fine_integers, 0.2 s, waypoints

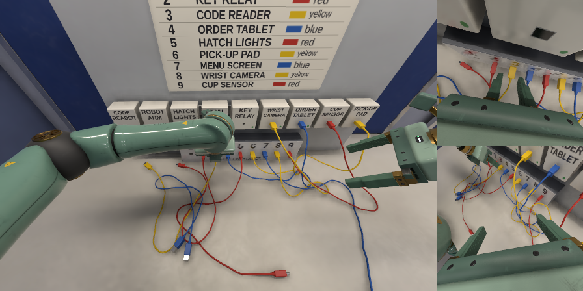R 392 -323 212, 35 54 -77, 83 -55 0, 108. L 555 -11 90, 50 0 -86, 0 -100 0, 31. Base. Head -3 44. Camera 172 -5 499, 72 -4 -70, -5 -100 0
39167,-32348,21162,-23640,-12630,-8561,10795,55451,-1091,9011,30323,-55,8186,3090,0,0,0,-531,7694

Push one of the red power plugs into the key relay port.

39177,-32349,21161,-23647,-12632,-8558,10794,54705,881,9859,30522,1276,8232,3390,2,18,0,-534,7688
